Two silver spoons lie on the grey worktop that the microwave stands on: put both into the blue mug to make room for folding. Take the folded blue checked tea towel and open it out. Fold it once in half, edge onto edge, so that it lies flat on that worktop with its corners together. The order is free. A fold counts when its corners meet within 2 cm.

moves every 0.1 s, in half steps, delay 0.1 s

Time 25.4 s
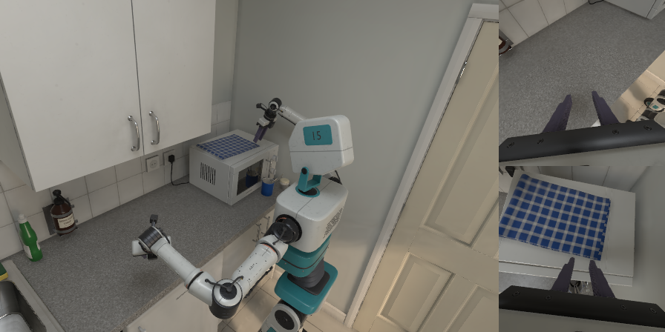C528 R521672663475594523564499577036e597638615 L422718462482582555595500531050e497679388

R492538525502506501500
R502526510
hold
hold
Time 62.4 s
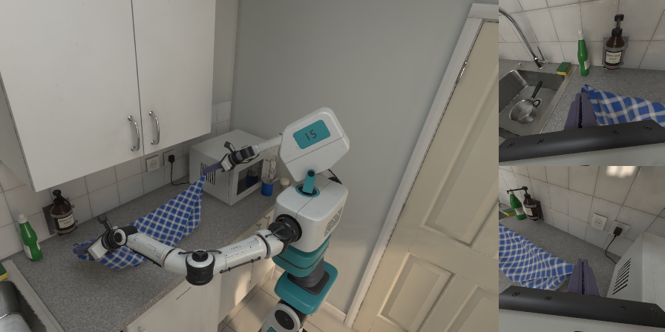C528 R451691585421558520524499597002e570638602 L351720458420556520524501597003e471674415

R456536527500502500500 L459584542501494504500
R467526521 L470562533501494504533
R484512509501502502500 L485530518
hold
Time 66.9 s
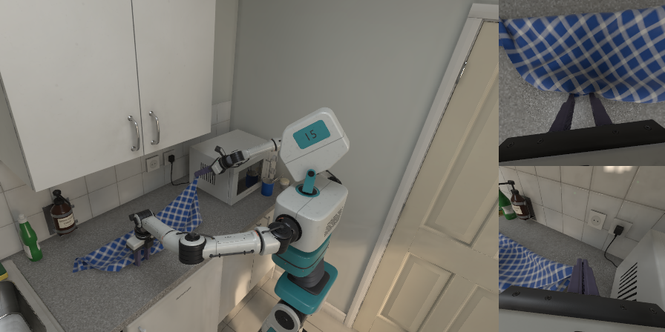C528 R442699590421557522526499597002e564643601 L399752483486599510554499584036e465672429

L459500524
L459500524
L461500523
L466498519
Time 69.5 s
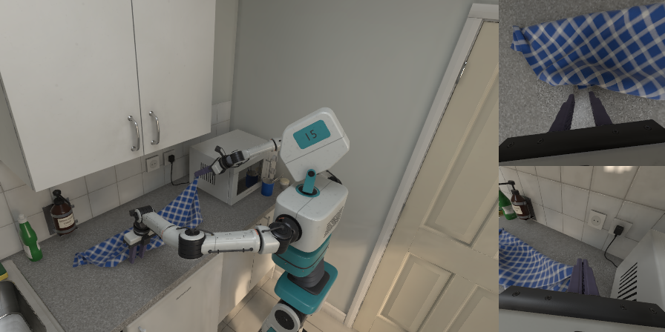C528 R442699590421557522526499597002e564643601 L394750482481598499560512579036e463671438

L477502495472508492500
L481504500479506494500
L485508500488504495500
L492512501493502498500
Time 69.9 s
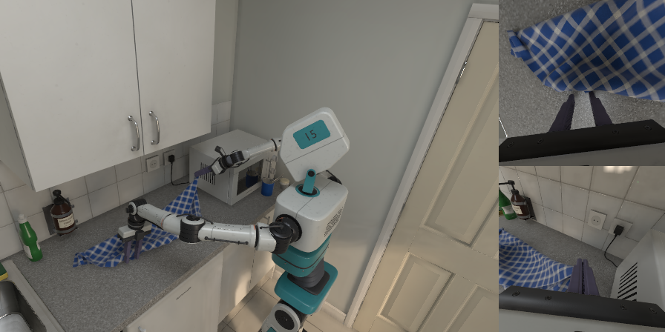C528 R442699590421557522526499597002e564643601 L389751482487598484565521573036e462674455

L496510499
L504506494
L517506486
L528506476
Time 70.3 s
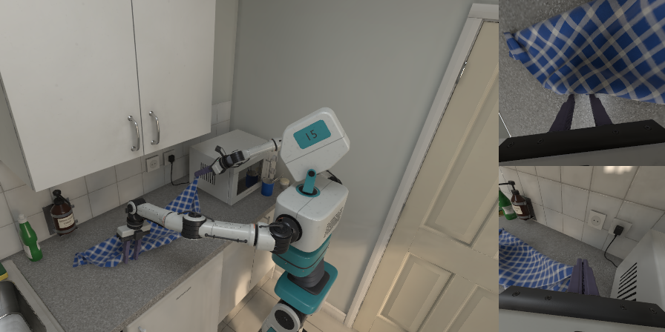C528 R442699590421557522526499597002e564643601 L389751481487597482565522572036e462673453

L536506469500500500500
L542506466
L542506466
L542506468
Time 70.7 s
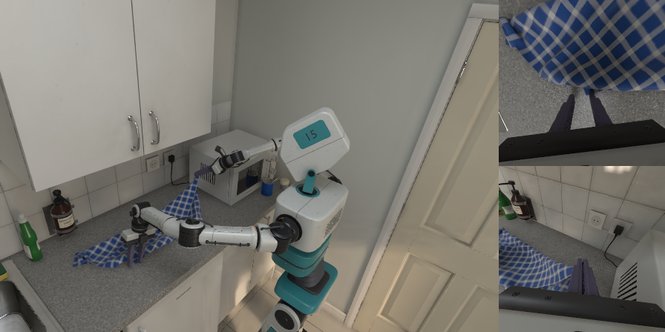C528 R442699590421557522526499597002e564643601 L397751475486597482565522572036e463670438

L544506467
L543506465
L542506466
L533506473
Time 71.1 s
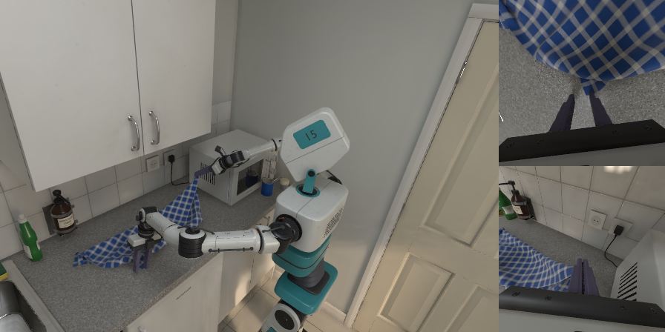C528 R442699590421557521526499597002e564643601 L406751469486597482565522572036e466669426

L526504481
L517488493503498501500
L508472506509492503500e512486477
L505472523526484510500
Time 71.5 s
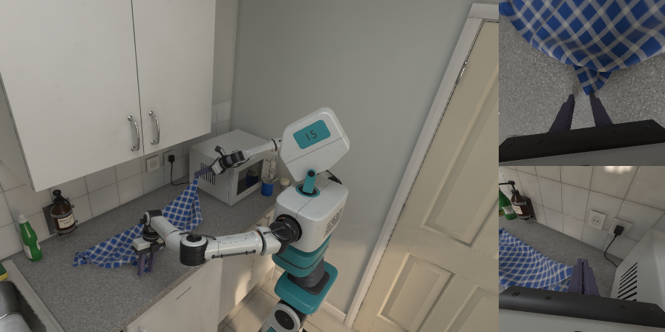C528 R442699590421557522526499597002e564643601 L410750466485598484564522573036e469668421

L505484536539474517500
L506490540547470521500
L504492539544472520500
L503494524527484512500
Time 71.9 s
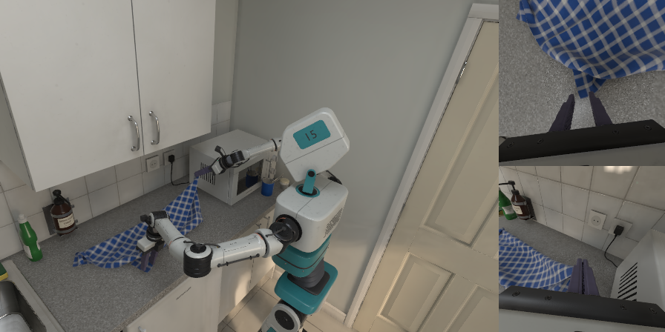C528 R442698590421557522526499597002e564643601 L411746473473596508547505588036e476671408

L501498510
L501500502502500499500
L500502500
hold
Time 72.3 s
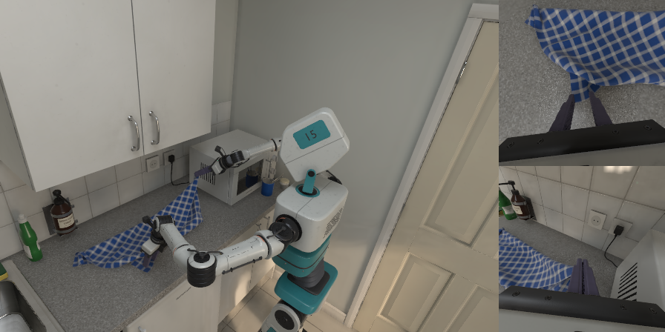C528 R442699590421557522526499597002e564643601 L411745476470594515543500590036e477672406

L498502501500496500500
L492516507500480500500
L485532511500466500500
L486536509500470500500
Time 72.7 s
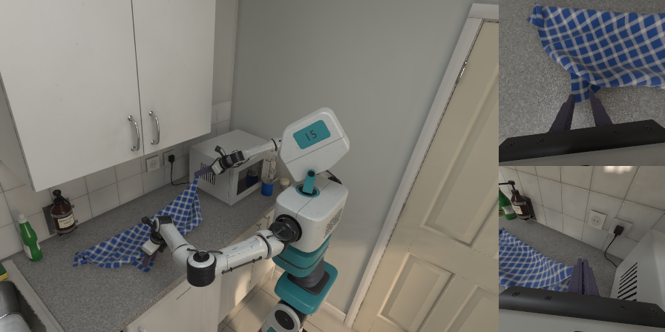C528 R442698590421557522526499597002e564643601 L410748477468594512533499594036e474672410

L493528504500484500491
L498514501501494502500
hold
hold
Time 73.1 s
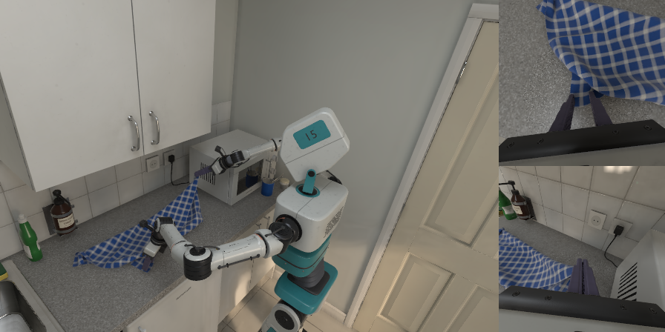C528 R442698590421557522526499597002e564643601 L409752478466594508522500597030e473672412

L500506500499500498500
hold
L499506498500500500490
hold
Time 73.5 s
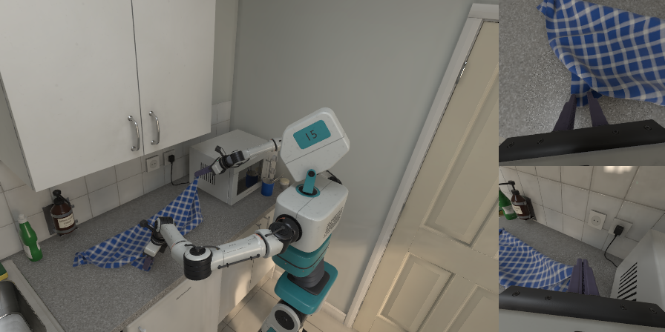C528 R442698590421557522526499597002e564643601 L409752478467594508522500598018e473672412

hold
hold
L499506498499500498491
hold
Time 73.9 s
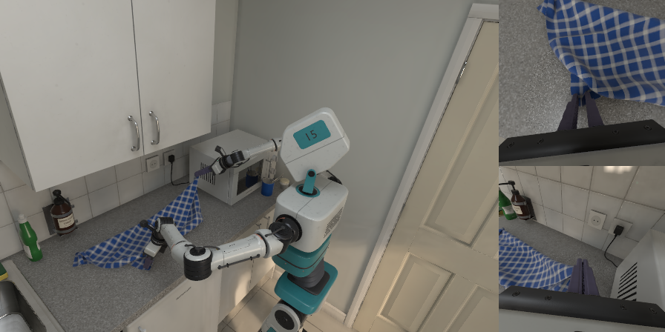C528 R442698590421557522526499597002e564643601 L408752478467594508522499598007e473672412

L501506497500500500503
hold
L501506497499502498495
hold
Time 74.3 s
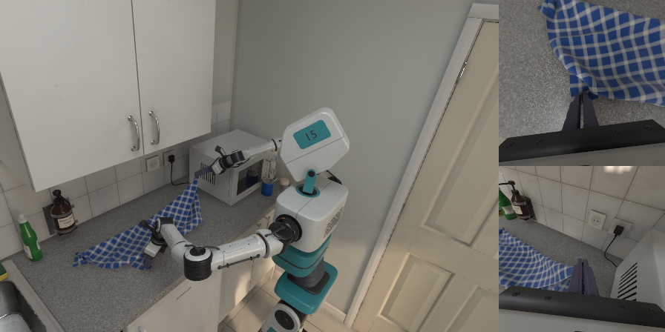C528 R442698590421557522526499597002e564643601 L408752478467594508522499598009e473672412

hold
L501506497498500501500
hold
hold
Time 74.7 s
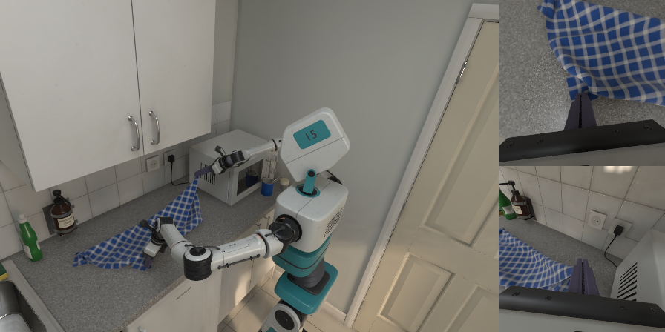C528 R442698590421557522526499597002e564643601 L408752478466594508522500598002e473672412

hold
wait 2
R510482493499504496500 L499476496501502504500
R522462483498506494500 L498442494503504510500
R537440471498510492500 L495404491505508515500
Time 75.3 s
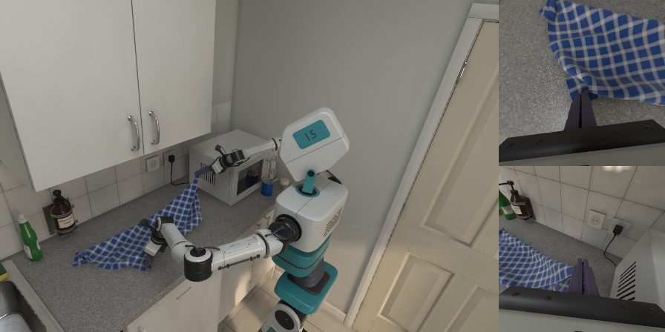C528 R444695588423559523528500596002e565640600 L408746477463593509523500597002e475672409

R547428468495512491500e520446477 L496382487504510520500
R552426465496508489500 L498374480504508520500
R553428462496502489500 L502376474505504517500
R555432463496498489500 L504378467505502515500
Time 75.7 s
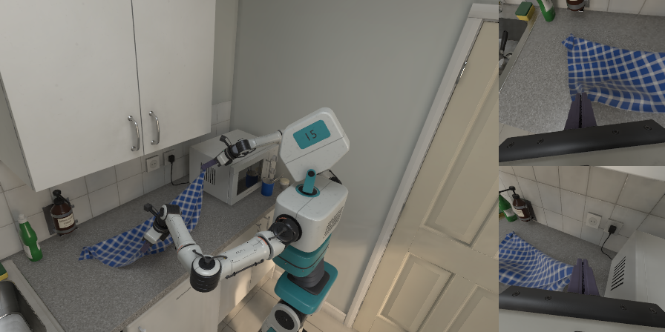C528 R455679580428565525533500594002e571630596 L408720473451586515529499596002e482671400

R556434465497492490500 L507380462504502513500
R557436463499490490500 L508382460504502513500
R559436462499490490500 L509382457502502514500
R561436462497490490500 L509382457502502514500
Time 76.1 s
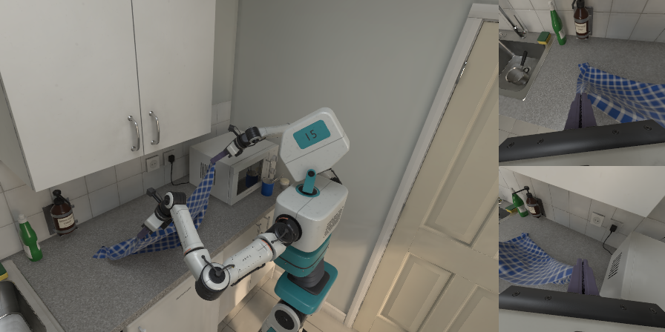C528 R468664572432570520527499596002e579624596 L410693464442579519531500595002e487672395

R561438462497490490500 L509382457504500513500
R559438462499490490500 L509382457504500513500
R559436462499490490500 L509382457504500513500
R560436464497490490500e527476485 L509382457504500513500
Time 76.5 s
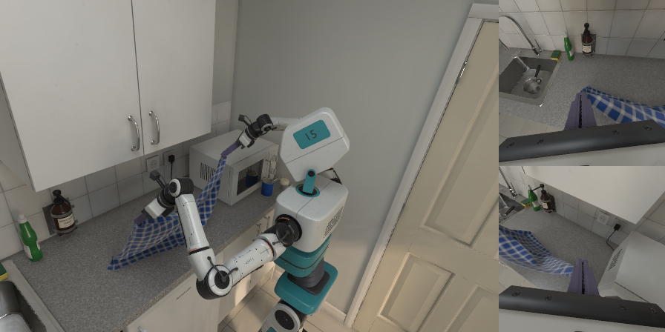C528 R481650564435575513519499598002e586619595 L412667454435572522531499595002e487670395

R562438463496490489500e526476481 L511382457504500513500e497466509
R563442461496490489500 L513382454503500516500
R567450453499488490500 L521386447503500516500
R579472445499486492500 L542428440504494511500
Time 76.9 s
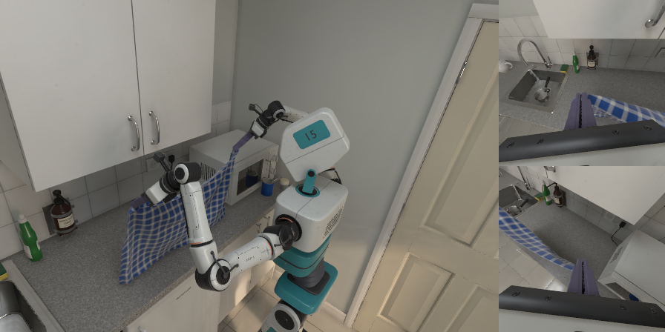C528 R495638555440580507511500599002e591614591 L415642444428565525532500595002e487663397

R587502439499486496500 L562476436502488506500
R577548446499488498500 L562534445501488502500
R554588460499490498500 L550584459500490500500
R525614479e519520532 L524616478
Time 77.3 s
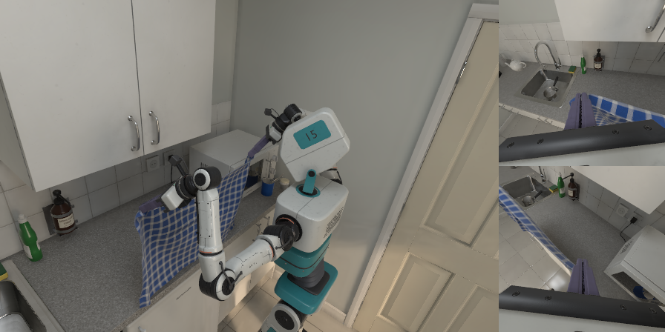C528 R512646543441581501502500600002e599615595 L428647432423561519524500597002e492674391

R503622495e507522527 L503626497
R480614515499504503500e491524526 L480618517499498498500
R457598535499508504500e479522521 L458600534501496502500
R431566554501512508500 L432566555501494504500
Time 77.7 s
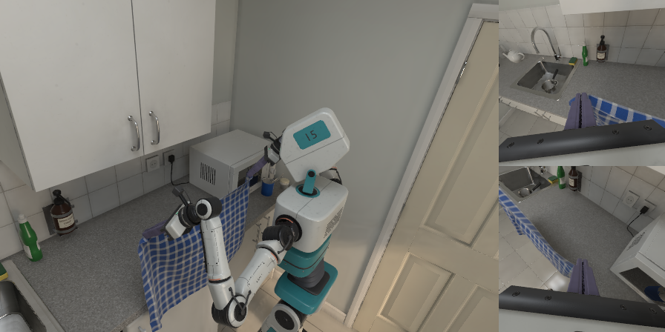C528 R508671546440580503505500600002e598620601 L424671435423561517522500598002e502689385

R410534567502518512500 L411534568502490506500
R400518574503520516500 L402520575501488508500
R398516576503520516500 L401518578501490510500
R401518578503520516500e456514495 L401518578501490510500
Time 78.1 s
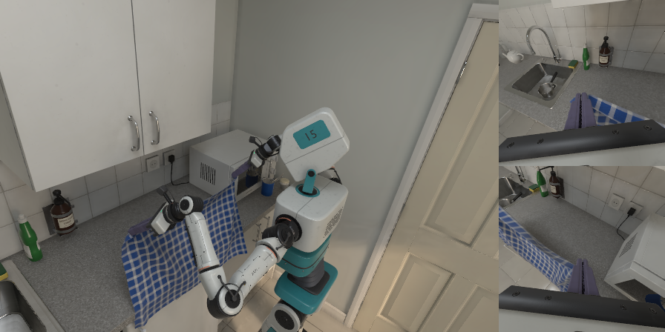C528 R487677561434574512518500598002e589624602 L404678450419558511514501599002e494678390

R403518577503520516500e456516493 L402520575503490510500
R409518571504516518500e457520497 L409520571502490512500
R418520564505512517500e460524500 L418520564501490516500
R424518558506508519500e463526501 L425520560502490518500
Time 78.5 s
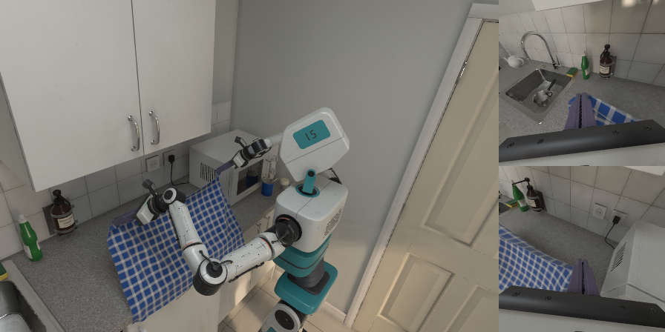C528 R468682576428566522530500596002e580628601 L384683465414551505506501600002e481668401

R427518555506506519500e465530503 L429520554502492518500
R429520554506504519500e465532503 L431522554502492518500
R433520553505504517500 L435524552502492518500e461486567
R445518545505504515500 L447520544500492515500e469486560
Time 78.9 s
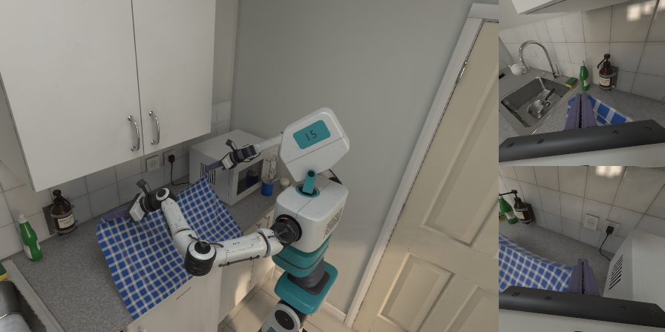C528 R453687587421555527533501594002e572635601 L369688477408540499499500600002e472664415

R458512534506504511500 L460512532502494512500e478488549
R476504518504502507500 L478504517
hold
hold
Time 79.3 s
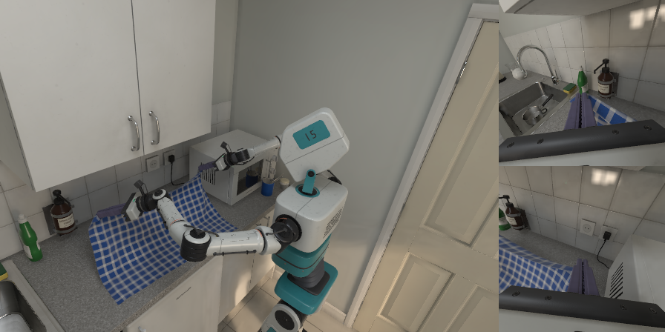C528 R447689592419550529534500594002e569638601 L363690481406535497497500600002e469662421

hold
hold
hold
L500500500
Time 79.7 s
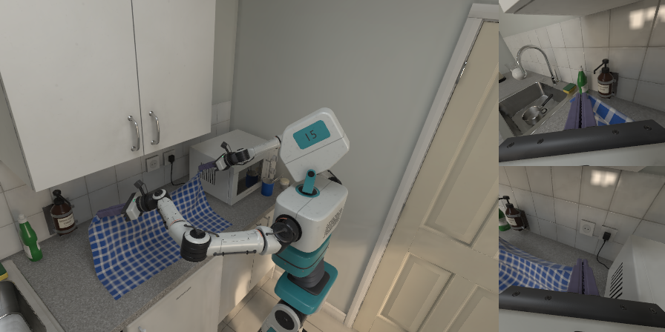C528 R447689592419550530534500594002e569638601 L364690481406535497497500600002e469662421

hold
hold
hold
hold
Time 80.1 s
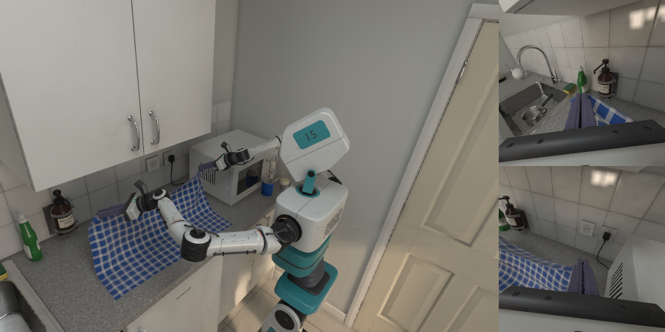C528 R447689592419550530534500594002e569638601 L364690481406535497497500600002e469662421

hold
hold
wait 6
R496512501497504497500 L490512503498508492500
R490526503496510493500 L480528509495520485500
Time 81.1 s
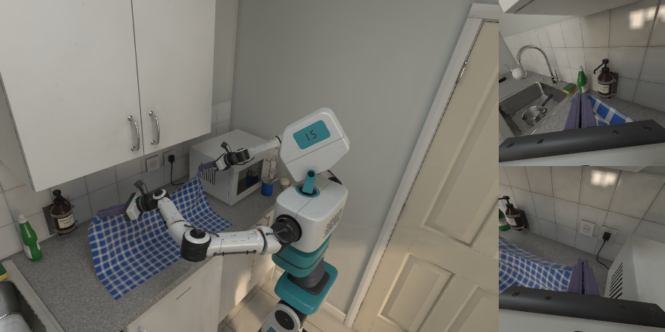C528 R447690592419551530535501594002e568639601 L363691481407537499499501600002e469662421

R489540504494516489500 L474542510493532477500
R488546502493518485500 L474548510493540471500
R493544498493518485500 L480542509495542470500
R499542496493518485500 L487538506493540473500
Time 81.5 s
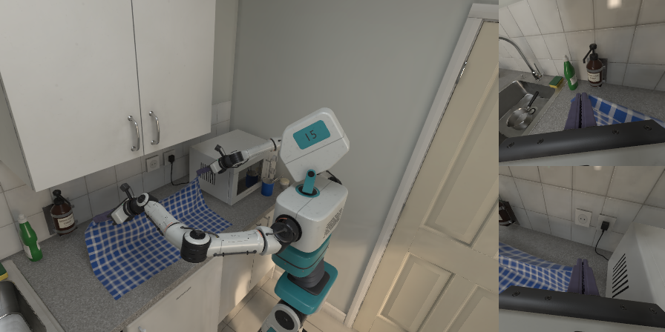C528 R444699592429560537547501588002e560642596 L357700484419555520526503596002e469663421

R508546487490516482500 L497542497491536471500
R518554477487514479500 L506550486490534470500
R538554461486512477500e482506483 L528552470488528470500
R558552446484508476500e493498492 L552550452485518471500
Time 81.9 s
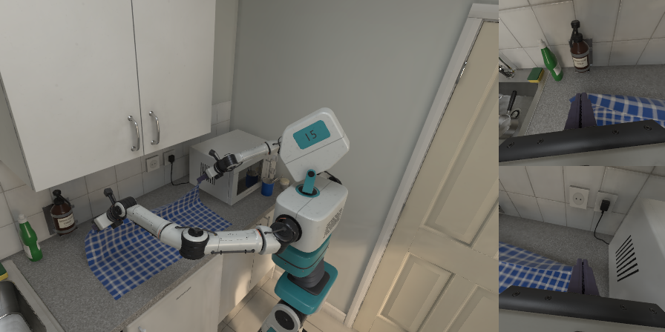C528 R449710587444573538556501583002e554645591 L359711480440573533549501587002e467665425

R570548438484504476500e501496497 L569546440483514474500
R573546439484504476500 L573546439484512476500
R566546443484506478500 L568550443484510478500
R558548450486506481500 L559550450487508479500
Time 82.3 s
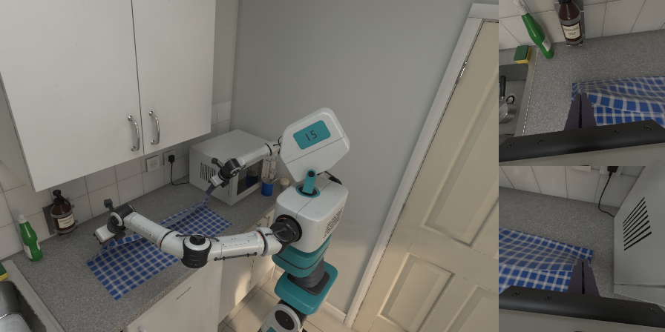C528 R464720574458586530559500581002e555645591 L374721467457585529557501582002e471666417

R551552456488506483500 L553550456488508483500
R547552462489506485500 L548552460489508485500
R545554463489506487500 L542554461489508485500
R541554464489506487500 L542554466489506487500
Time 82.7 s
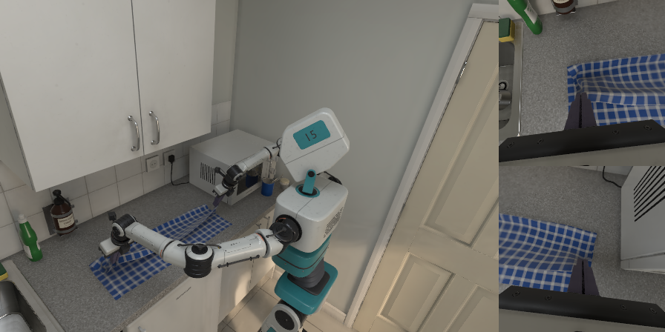C528 R474732565469592524563500578002e553648592 L384732458469592523562501579002e474669411

R535546470490504488500 L536548469490506488500
R526536477493502492500 L528536476493504492500
R515522487496502495500 L515520487496502495500
L505508496499502496500e501496502
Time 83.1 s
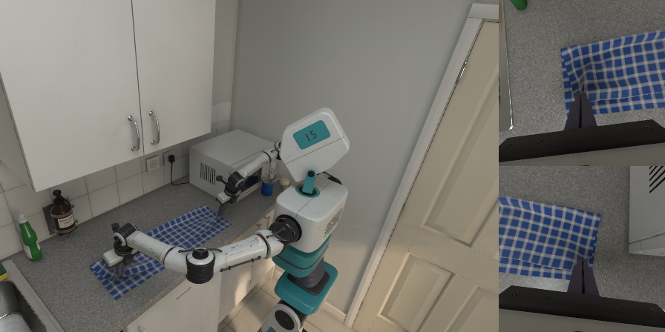C528 R480740560476595520565500576002e552652592 L390740453475595519564501577002e475671409

Le499492503
hold
R500500500
hold
